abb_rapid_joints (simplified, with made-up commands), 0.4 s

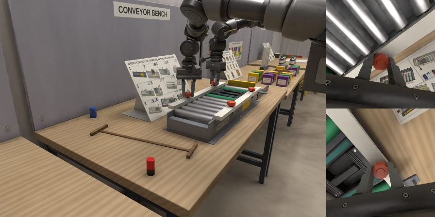R joints 102 15 -122 71 -67 20 -107, 627 -206 939, 0 0 -100, 96 -29 0, 30. L joints 102 5 -120 75 -65 19 116, 595 92 938, 0 0 -100, 71 70 0, 30. Torso joints 750. Base. Camera 6 923 1214, 63 -70 -33, -74 -67 1
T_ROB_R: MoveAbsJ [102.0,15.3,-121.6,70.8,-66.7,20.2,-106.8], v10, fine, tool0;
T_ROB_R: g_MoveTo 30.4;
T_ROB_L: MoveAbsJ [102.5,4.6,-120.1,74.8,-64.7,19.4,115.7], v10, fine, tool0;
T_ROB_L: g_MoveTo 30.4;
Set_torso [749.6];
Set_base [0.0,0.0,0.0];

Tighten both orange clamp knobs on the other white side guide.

T_ROB_R: MoveAbsJ [99.2,16.4,-114.9,69.0,-72.1,16.3,-55.9], v80, fine, tool0;
T_ROB_R: g_MoveTo 0.8;
T_ROB_L: MoveAbsJ [106.1,3.0,-128.0,77.0,-56.5,23.7,64.4], v80, fine, tool0;
T_ROB_L: g_MoveTo 0.4;
Set_base [0.1,0.0,0.0];
